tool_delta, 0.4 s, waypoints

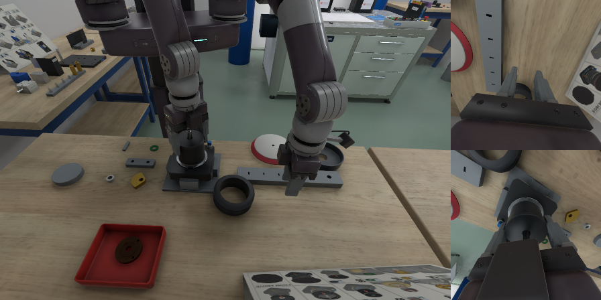R -90 378 433, -1 100 0, -79 0 -61, 77. L 166 403 315, 0 100 0, -6 0 -100, 36. Base. Camera 499, 1 68 73, 100 -2 0

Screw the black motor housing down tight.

R501499500501500581490 L500500500 B500500500
